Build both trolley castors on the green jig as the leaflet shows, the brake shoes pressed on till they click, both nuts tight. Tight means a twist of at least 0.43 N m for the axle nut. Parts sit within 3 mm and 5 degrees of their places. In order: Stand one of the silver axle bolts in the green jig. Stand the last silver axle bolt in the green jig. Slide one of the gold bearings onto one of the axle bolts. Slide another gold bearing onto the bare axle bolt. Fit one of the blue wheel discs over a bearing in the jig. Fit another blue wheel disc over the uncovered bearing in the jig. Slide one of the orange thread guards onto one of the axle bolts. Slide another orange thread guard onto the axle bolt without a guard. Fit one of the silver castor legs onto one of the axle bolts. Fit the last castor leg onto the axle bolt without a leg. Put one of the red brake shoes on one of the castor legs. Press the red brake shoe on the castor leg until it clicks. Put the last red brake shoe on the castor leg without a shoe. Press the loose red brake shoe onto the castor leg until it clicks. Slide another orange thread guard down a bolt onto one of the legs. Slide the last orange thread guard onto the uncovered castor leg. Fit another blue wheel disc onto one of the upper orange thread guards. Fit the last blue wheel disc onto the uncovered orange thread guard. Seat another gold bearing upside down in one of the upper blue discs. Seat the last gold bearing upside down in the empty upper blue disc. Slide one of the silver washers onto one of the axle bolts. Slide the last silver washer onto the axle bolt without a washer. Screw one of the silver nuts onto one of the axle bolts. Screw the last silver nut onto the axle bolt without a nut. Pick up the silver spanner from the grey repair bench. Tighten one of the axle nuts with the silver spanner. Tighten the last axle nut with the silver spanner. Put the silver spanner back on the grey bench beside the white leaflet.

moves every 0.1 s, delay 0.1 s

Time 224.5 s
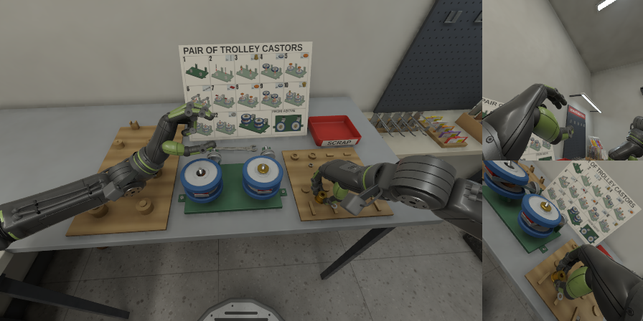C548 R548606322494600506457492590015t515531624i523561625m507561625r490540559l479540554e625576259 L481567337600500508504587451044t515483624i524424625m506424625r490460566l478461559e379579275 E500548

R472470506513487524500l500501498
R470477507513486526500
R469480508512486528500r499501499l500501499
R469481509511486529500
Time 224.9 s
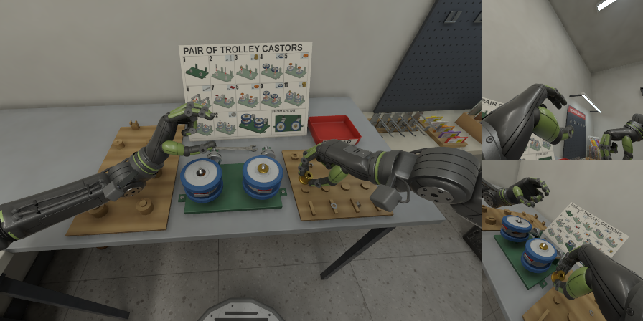C548 R535591325461590518450462578015t515531624i523561625m507561625r490541557l478541552e627574255 L481567337600500508504587451044t515483624i524424625m506424625r490460566l478461559e379579276 E500548

R468482510510487529500
R468482511508487529500i500496499r500501499e471552513
R468481511506487530500e452573513
R467481510505487531500
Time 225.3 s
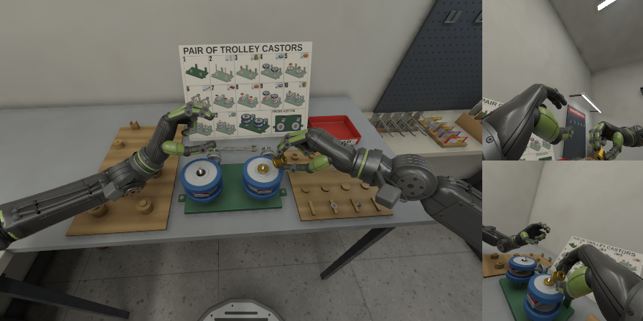C548 R520582330424562518459432561015t515531624i523561625m507561625r490542557l478542551e620588258 L481567337600500508504587451044t515483624i524424625m506424625r490460566l478461559e379579276 E500548

R466481509504487530500
R466481509503487529500
R468482508502488528500
R475486506501491521500
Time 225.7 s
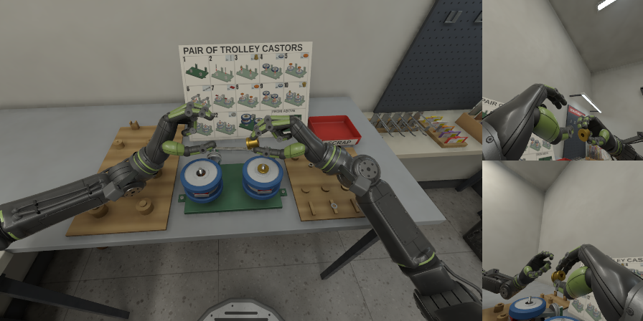C548 R506573335403522503483416551015t515531624i524560625m507561625r490542556l478542551e590616264 L481567337600500508504587451044t515483624i524424625m506424625r490460566l478461559e379579275 E500548

R484491503500494514500
R493495501499497507500
hold
R501498499500500500500
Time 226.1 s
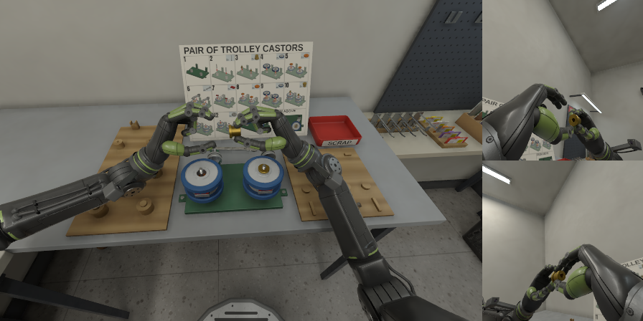C548 R498569336400499494498414550015t515531624i524560625m507561625r490542556l478542551e572622267 L482567337600500508504587451044t515483624i524424625m506424625r490460566l478461559e380579275 E500548

hold
R501499499
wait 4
R502499499
hold
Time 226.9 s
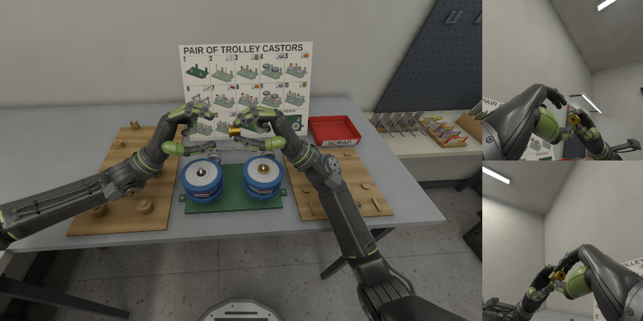C548 R498568337400499494497414550015t515531624i524560625m507561625r490542556l478542551e572622268 L481567337600500508504587451044t515483624i524424625m506424625r490460566l478461559e379579275 E500548

hold
hold
L508500500500500499500
L515500500500500497500
L519500501500500497500
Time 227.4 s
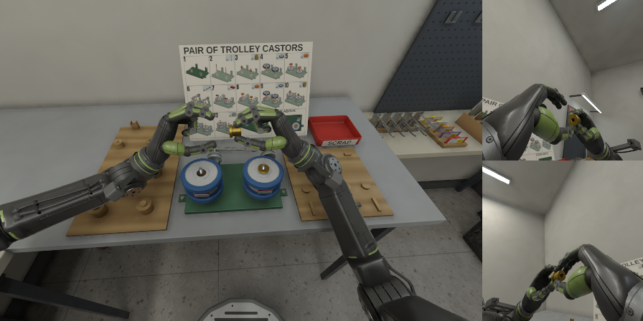C548 R498568337400499494497414550015t515531624i524560625m507561625r490542556l478542551e572622268 L483567337600499507504587451044t515483624i524424625m506424625r490460566l478461559e380580276 E500548

L519500501500500498500
L517499500
L513499499
L507499499
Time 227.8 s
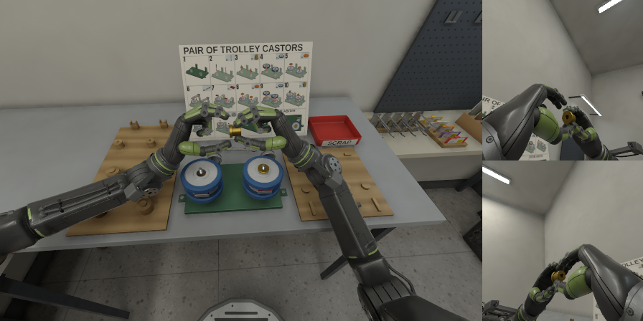C548 R498568337400499494497414550015t515531624i524560625m507561625r490542556l478542551e572622267 L490568337600496507507587451044t515483624i524424625m506424625r490460566l478461559e385585280 E500548

hold
hold
Lt500495500i500505500m500505500
hold
Lt500495500i500505500m500505500
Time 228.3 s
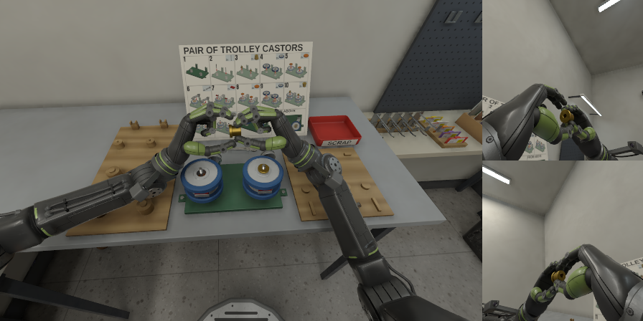C548 R498568337400499494497414550015t515531624i524560625m507561625r490542556l478542551e572622267 L492568338600496507507587451041t515482624i524425625m506425625r490460566l478461559e386586281 E500548

Lt500501500i500505500m500505500
Li500504500m500505500
Lt500501500i500505500m500505500
Li500505500m500505500
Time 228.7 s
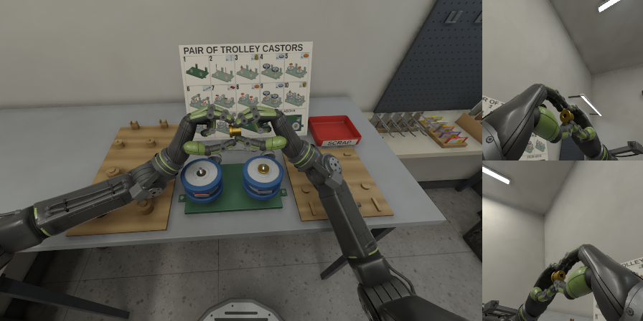C548 R498568337400499494498414550015t515531624i524560625m507561625r490542556l478542551e572622267 L492568338600496507507587451033t515480624i524432625m506432625r490460566l478461559e386586281 E500548

Li500505500m500500499
L501499498i500505500m500500499
Li500505500
Lt501495499i500501499m500503499
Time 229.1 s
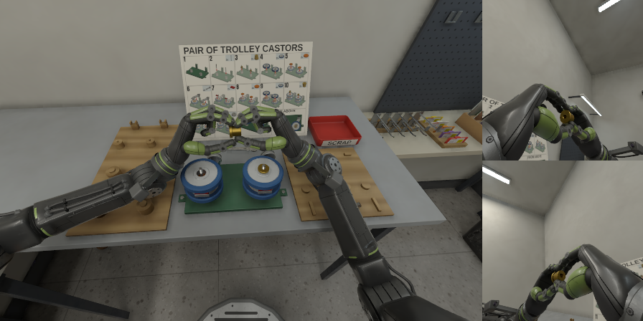C548 R498569337400499494497414550015t515531624i524560625m507561625r490542556l478542551e572622267 L492568337600496507507587451030t515480624i524438626m506434625r490460566l478461559e386586280 E500548

L501499499t500494500i500501499m500504500
Lt500499500i500501500m500504501
Lt500498500i500501500m500499500
Lt501494499i499503499m500500499r500500499l501500499
